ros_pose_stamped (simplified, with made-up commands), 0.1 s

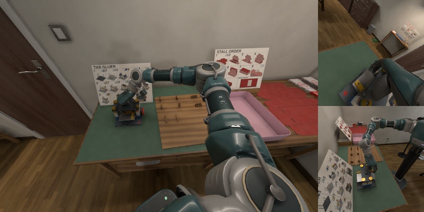R 575 -92 136, 0 0 -100, 9 100 0, 61, tips 19 9 124, 24 84 126, 7 85 125, -10 40 66, -21 39 59. Base. Head -30 47. Camera 123 -43 621, 59 -34 -73, -50 -86 0
pose: {position: {x: 0.5747, y: -0.0916, z: 0.1358}, orientation: {x: -0.043, y: -0.999, z: -0.002, w: 0.001}}
gripper: {position: 0.0608}
thumb: {thumb_x: 0.0187, thumb_y: 0.0085, thumb_z: 0.1244}
index: {index_x: 0.0241, index_y: 0.0841, index_z: 0.1258}
middle: {middle_x: 0.0066, middle_y: 0.0846, middle_z: 0.1250}
ring: {ring_x: -0.0096, ring_y: 0.0400, ring_z: 0.0658}
little: {little_x: -0.0213, little_y: 0.0391, little_z: 0.0593}
base: {forward: 0.0000, left: 0.0000, turn_left: 0.000}
head: {pan: -0.527, tilt: 0.820}

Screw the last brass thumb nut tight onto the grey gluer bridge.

pose: {position: {x: 0.5923, y: -0.0893, z: 0.1356}, orientation: {x: -0.044, y: -0.999, z: -0.003, w: 0.001}}
gripper: {position: 0.0596}
thumb: {thumb_x: 0.0159, thumb_y: 0.0099, thumb_z: 0.1245}
index: {index_x: 0.0241, index_y: 0.0843, index_z: 0.1258}
middle: {middle_x: 0.0066, middle_y: 0.0847, middle_z: 0.1250}
ring: {ring_x: -0.0097, ring_y: 0.0400, ring_z: 0.0656}
little: {little_x: -0.0211, little_y: 0.0391, little_z: 0.0593}
base: {forward: 0.0000, left: 0.0001, turn_left: 0.000}
